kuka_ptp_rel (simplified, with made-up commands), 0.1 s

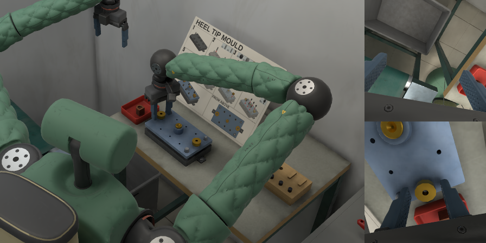R joints 119 16 -105 112 -65 74 22, 591 128 70, -1 0 -100, -92 40 1, 45. L joints 103 64 -79 102 100 -110 41, 719 439 183, 1 0 -100, 0 -100 0, 110. Torso joints 451. Camera -594 -631 1283, 65 37 -66, 54 -84 6

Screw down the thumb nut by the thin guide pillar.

R: GRIP(41.4)
